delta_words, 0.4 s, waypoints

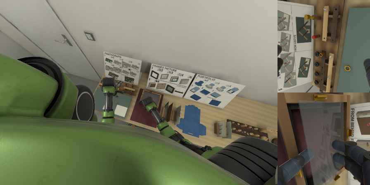R 102 948 313, 21 77 60, 25 -64 73, 29, tips 0 -25 146, 12 22 146, -12 22 146. L -183 807 376, 18 85 50, -28 53 -80, 126, tips 0 75 145, 12 -74 147, -12 -74 147. Base. Camera 1017, 0 92 39, 100 0 0

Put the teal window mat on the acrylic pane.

R left 5 down 7 near 12 tipnear 17 tipleft 6 open 5t500498500i500503500m500503500 L right 0 tipaway 0 B500500500
